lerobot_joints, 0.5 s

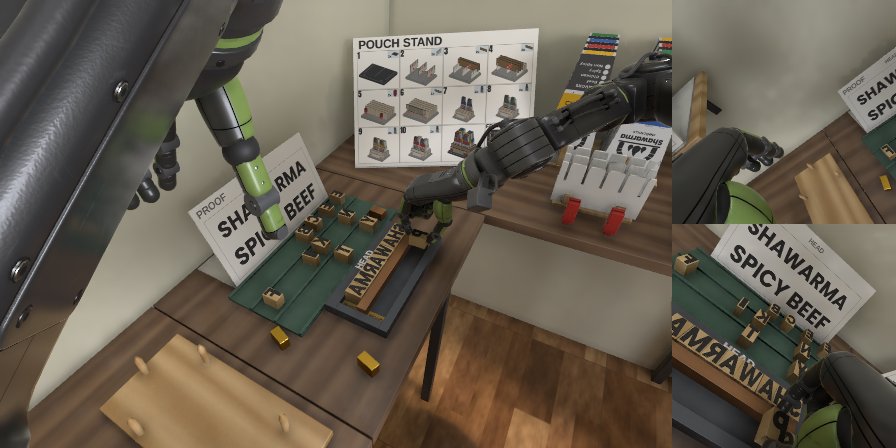R joints 50 70 -67 137 31 -73 71, 407 -238 60, 9 0 -100, 100 0 9, 13, tips 15 27 124, 16 67 126, 6 45 63, -10 42 56, -22 42 51. L joints 98 32 -56 110 72 -114 67, 448 116 352, 0 0 -100, -100 0 0, 96, tips 15 12 123, 21 -106 124, 4 -106 125, -13 -107 122, -28 -104 102. Torso joints 355. Base. Camera 240 256 514, 44 -63 -64, -85 -52 -7
{"right_j1.pos": 49.7, "right_j2.pos": 69.6, "right_j3.pos": -66.8, "right_j4.pos": 136.9, "right_j5.pos": 30.8, "right_j6.pos": -72.7, "right_j7.pos": 71.1, "right_grip.pos": 14, "right_thumb_x.pos": 15.0, "right_thumb_y.pos": 27.4, "right_thumb_z.pos": 124.3, "right_index_x.pos": 15.7, "right_index_y.pos": 66.8, "right_index_z.pos": 125.5, "right_middle_x.pos": 6.5, "right_middle_y.pos": 44.6, "right_middle_z.pos": 62.6, "right_ring_x.pos": -10.1, "right_ring_y.pos": 42.4, "right_ring_z.pos": 55.9, "right_little_x.pos": -21.8, "right_little_y.pos": 41.5, "right_little_z.pos": 51.2, "left_j1.pos": 98.2, "left_j2.pos": 31.8, "left_j3.pos": -55.6, "left_j4.pos": 110.4, "left_j5.pos": 71.9, "left_j6.pos": -114.3, "left_j7.pos": 67.2, "left_grip.pos": 100, "left_thumb_x.pos": 15.0, "left_thumb_y.pos": 12.0, "left_thumb_z.pos": 123.1, "left_index_x.pos": 21.1, "left_index_y.pos": -105.7, "left_index_z.pos": 124.2, "left_middle_x.pos": 4.0, "left_middle_y.pos": -106.2, "left_middle_z.pos": 125.3, "left_ring_x.pos": -12.6, "left_ring_y.pos": -106.9, "left_ring_z.pos": 121.5, "left_little_x.pos": -28.2, "left_little_y.pos": -104.4, "left_little_z.pos": 102.2, "t1.pos": 354.9, "forward.pos": 0.0, "left.pos": 0.0, "turn_left.pos": 0.0}

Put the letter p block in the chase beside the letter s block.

{"right_j1.pos": 48.6, "right_j2.pos": 69.2, "right_j3.pos": -67.4, "right_j4.pos": 136.9, "right_j5.pos": 29.2, "right_j6.pos": -72.8, "right_j7.pos": 71.8, "right_grip.pos": 0, "right_thumb_x.pos": 17.0, "right_thumb_y.pos": 45.3, "right_thumb_z.pos": 119.3, "right_index_x.pos": 17.9, "right_index_y.pos": 49.2, "right_index_z.pos": 120.5, "right_middle_x.pos": 6.5, "right_middle_y.pos": 44.2, "right_middle_z.pos": 62.8, "right_ring_x.pos": -10.2, "right_ring_y.pos": 42.6, "right_ring_z.pos": 55.8, "right_little_x.pos": -21.5, "right_little_y.pos": 42.0, "right_little_z.pos": 51.3, "left_j1.pos": 98.2, "left_j2.pos": 31.8, "left_j3.pos": -55.6, "left_j4.pos": 110.4, "left_j5.pos": 71.9, "left_j6.pos": -114.3, "left_j7.pos": 67.2, "left_grip.pos": 100, "left_thumb_x.pos": 15.0, "left_thumb_y.pos": 12.0, "left_thumb_z.pos": 123.1, "left_index_x.pos": 21.1, "left_index_y.pos": -105.6, "left_index_z.pos": 124.2, "left_middle_x.pos": 4.0, "left_middle_y.pos": -106.2, "left_middle_z.pos": 125.3, "left_ring_x.pos": -12.6, "left_ring_y.pos": -106.9, "left_ring_z.pos": 121.5, "left_little_x.pos": -28.2, "left_little_y.pos": -104.4, "left_little_z.pos": 102.2, "t1.pos": 354.9, "forward.pos": 0.0, "left.pos": -0.1, "turn_left.pos": 0.0}
